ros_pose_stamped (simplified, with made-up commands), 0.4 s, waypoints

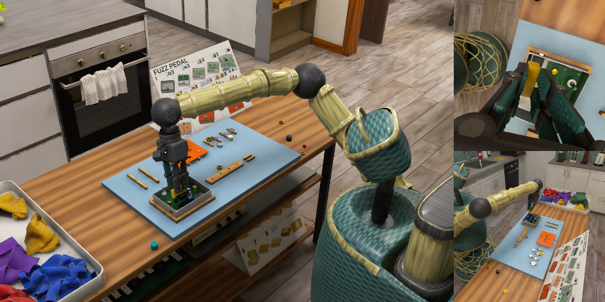R 568 286 131, -21 5 -98, 98 5 -21, 16. Base. Camera -419 999 1080, 60 -56 -57, -68 -73 0
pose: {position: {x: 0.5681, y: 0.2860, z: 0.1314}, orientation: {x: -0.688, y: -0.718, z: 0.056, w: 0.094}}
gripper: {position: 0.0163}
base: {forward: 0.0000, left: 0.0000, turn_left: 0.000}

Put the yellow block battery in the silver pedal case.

pose: {position: {x: 0.5682, y: 0.2887, z: 0.0986}, orientation: {x: -0.688, y: -0.716, z: 0.058, w: 0.104}}
gripper: {position: 0.0005}
